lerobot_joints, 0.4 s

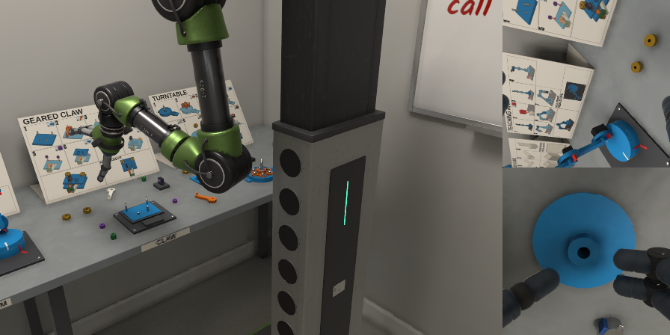R joints 37 17 72 -28 -59 -134, 489 -581 53, 0 0 -100, -25 97 0, 40, tips 0 -29 130, 12 28 131, -12 28 131. L joints 19 -16 133 1 -100 -4, 464 340 232, 80 21 -56, -54 -14 -83, 126, tips 0 75 145, 12 -74 147, -12 -74 147. Torso joints 686. Base. Camera -733 751 692, 70 -59 -39, -65 -76 -1
{"right_j1.pos": 36.8, "right_j2.pos": 16.9, "right_j3.pos": 72.3, "right_j4.pos": -27.9, "right_j5.pos": -59.3, "right_j6.pos": -133.6, "right_grip.pos": 31, "right_thumb_x.pos": 0.0, "right_thumb_y.pos": -28.8, "right_thumb_z.pos": 129.7, "right_index_x.pos": 11.5, "right_index_y.pos": 28.2, "right_index_z.pos": 130.8, "right_middle_x.pos": -11.5, "right_middle_y.pos": 27.8, "right_middle_z.pos": 130.9, "left_j1.pos": 19.0, "left_j2.pos": -16.2, "left_j3.pos": 132.6, "left_j4.pos": 1.2, "left_j5.pos": -100.3, "left_j6.pos": -3.9, "left_grip.pos": 100, "left_thumb_x.pos": 0.0, "left_thumb_y.pos": 75.2, "left_thumb_z.pos": 145.4, "left_index_x.pos": 11.5, "left_index_y.pos": -74.1, "left_index_z.pos": 146.5, "left_middle_x.pos": -11.5, "left_middle_y.pos": -74.1, "left_middle_z.pos": 146.5, "t1.pos": 685.8, "forward.pos": 0.0, "left.pos": 0.0, "turn_left.pos": 0.0}

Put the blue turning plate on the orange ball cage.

{"right_j1.pos": 37.0, "right_j2.pos": 17.9, "right_j3.pos": 67.2, "right_j4.pos": -29.1, "right_j5.pos": -55.4, "right_j6.pos": -131.4, "right_grip.pos": 31, "right_thumb_x.pos": 0.0, "right_thumb_y.pos": -28.4, "right_thumb_z.pos": 129.8, "right_index_x.pos": 11.5, "right_index_y.pos": 27.4, "right_index_z.pos": 130.9, "right_middle_x.pos": -11.5, "right_middle_y.pos": 27.5, "right_middle_z.pos": 131.2, "left_j1.pos": 19.0, "left_j2.pos": -16.2, "left_j3.pos": 132.7, "left_j4.pos": 1.2, "left_j5.pos": -100.3, "left_j6.pos": -3.9, "left_grip.pos": 100, "left_thumb_x.pos": 0.0, "left_thumb_y.pos": 75.2, "left_thumb_z.pos": 145.4, "left_index_x.pos": 11.5, "left_index_y.pos": -74.1, "left_index_z.pos": 146.5, "left_middle_x.pos": -11.5, "left_middle_y.pos": -74.1, "left_middle_z.pos": 146.5, "t1.pos": 685.8, "forward.pos": -0.2, "left.pos": 0.0, "turn_left.pos": 0.0}
